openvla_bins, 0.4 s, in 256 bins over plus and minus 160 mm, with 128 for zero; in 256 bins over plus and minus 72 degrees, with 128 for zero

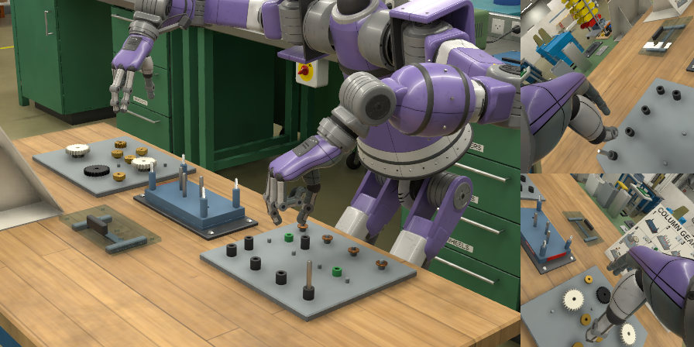R -269 -157 1874, -2 94 34, -43 30 -85, 96, tips 15 -12 123, 24 106 124, 6 106 125, -10 41 66. L 47 68 1369, -6 94 34, 97 -3 26, 12, tips 15 -28 124, 15 -66 125, 7 -44 74, -10 -41 66. Base. Camera 662, 1 -94 -34

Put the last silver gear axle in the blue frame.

128 128 128 128 128 128 255 128 128 128 128 128 128 128 128 128 128 128 128 148 158 99 128 128 128 33 128 128 128 128 128 128 128 128 128 128 128 128 128 128 128
